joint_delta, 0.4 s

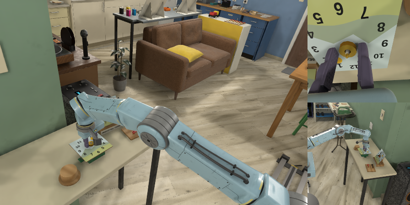R joints -17 68 -14 43 -10 83 -23, 750 148 70, 0 0 -100, -10 99 0, 32. Torso joints 505. Base. Camera 156 480 729, 53 -65 -55, -73 -68 10

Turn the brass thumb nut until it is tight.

R531465588568435447033500 B500500500
